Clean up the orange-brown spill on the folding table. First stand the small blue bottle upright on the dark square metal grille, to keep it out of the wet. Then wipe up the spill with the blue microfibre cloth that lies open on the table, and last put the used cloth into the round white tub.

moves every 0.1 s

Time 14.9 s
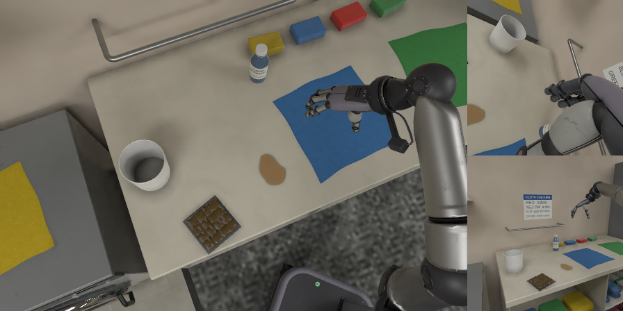C571 R553656322500600500408500540080t513490603i518589604m503589605r489590602e587638247

R500499499
R499500500500501500500
R497503504499504501500
R492508511498509501500
R487515520497515502500e494503509
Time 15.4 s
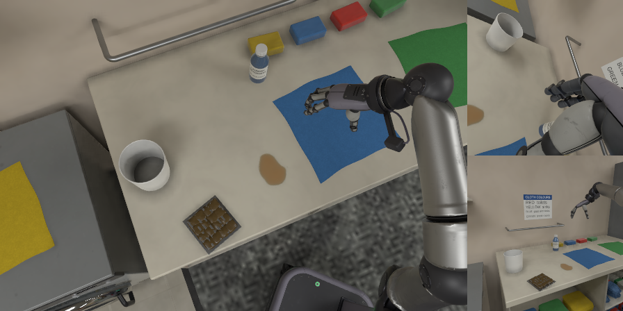C571 R553657324499600499410500544080t513490603i518589604m503589605r489590602e586638248

R483522529497522504500e493504512
R480529537496528506500e490505514
R478535544496533508500e486508517
R476541550496538511500e484510520
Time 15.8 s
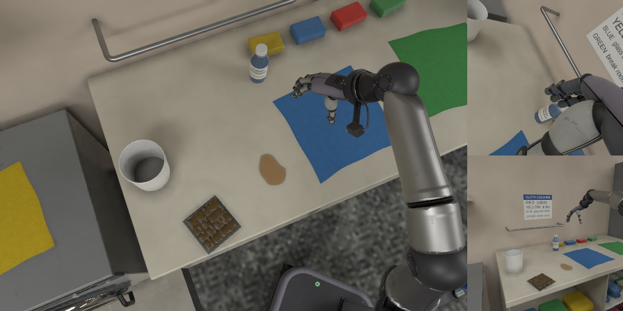C571 R547665335493600495425498566080t513490603i518589604m503589605r489590602e583640254

R476546555497542514500e483512522
R479550557499544517500e482514524
R482553558501545521500e482517525
R486553557503545524500e482519525
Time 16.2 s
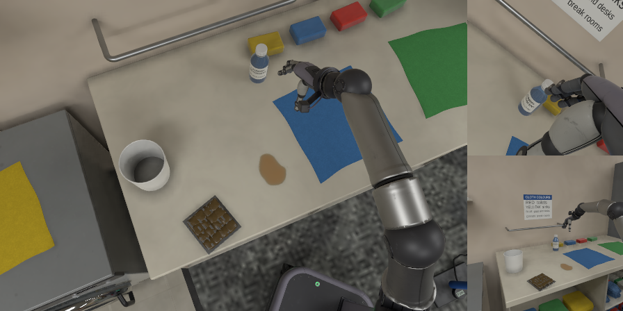C571 R537685358471596502475491596080t513490603i518589604m503590605r489590602e576645262

R491552554505544527500e482521526
R496549549508541529500e483522525
R500546542510537531500e485523524
R504541535511532532500
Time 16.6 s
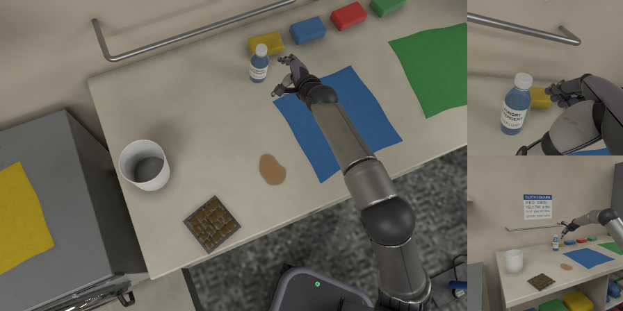C571 R535700375451583526525485596080t513490603i518589604m503590605r489590602e570653272

R507537528512527533500
R510532521513523532500e490524520
R511527515512519529500e491523518
R510521509511514526500e491521515
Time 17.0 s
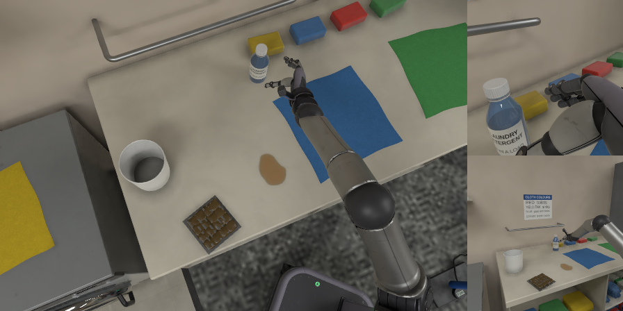C571 R537714387436550558562490577080t513490603i518589604m503590605r489590602e567661279

R509516505510510523500e494517513
R508512502509507519500e496514511
R507509500507505514500e498511508
R504505499504503509500e499507505
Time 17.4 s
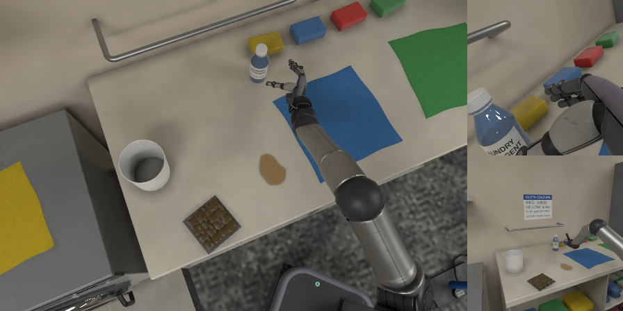C571 R540718389433528569571498570080t513490603i518589604m503590605r489590602e565666283

Re499504502
R501499499
hold
hold
